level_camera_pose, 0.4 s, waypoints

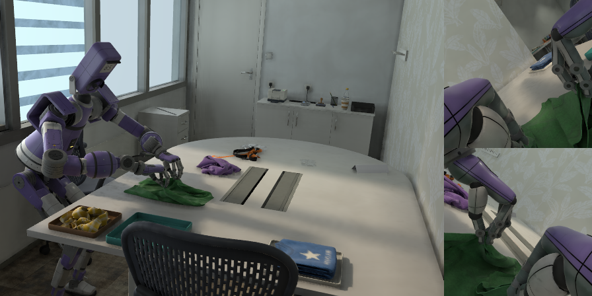R -233 706 1953, 41 89 21, 79 -46 40, 0, tips 9 45 124, 18 43 123, 4 55 128, -13 48 122. L -183 703 2053, 38 88 -29, -70 47 53, 0, tips 12 -36 125, 19 -46 124, 4 -49 126, -13 -47 121. Base. Camera 782, 1 26 97, 100 -6 0
R442676738541589521579454540000t500500500i500500500m500500500r500500500 L454676763538588471430547553000t500500500i500500500m500500500r500500500 B500500500

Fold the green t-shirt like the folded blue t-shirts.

R441674736539589522578455543001t508523490i501491496m501488495 L453677761535589470432546558000t505472489i501512494m500507496r500499501 B499500500
